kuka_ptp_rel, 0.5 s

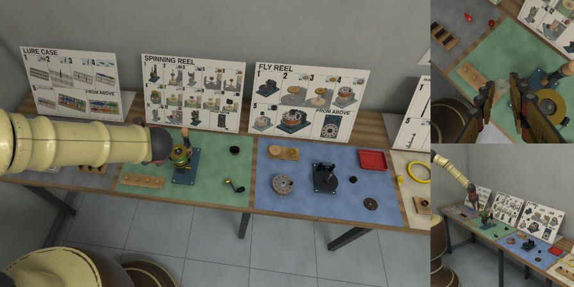R joints 57 -7 43 101 45 46 64, 407 -324 212, 48 19 -86, 44 -90 4, 23. Torso joints 158. Base. Camera -58 -470 932, 54 -7 -84, -17 -99 -2

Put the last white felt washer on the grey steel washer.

PTP_REL {A1 -7.88, A2 11.53, A3 -10.43, A4 -9.41, A5 -37.37, A6 5.10, A7 39.52}
GRIP(15.3)
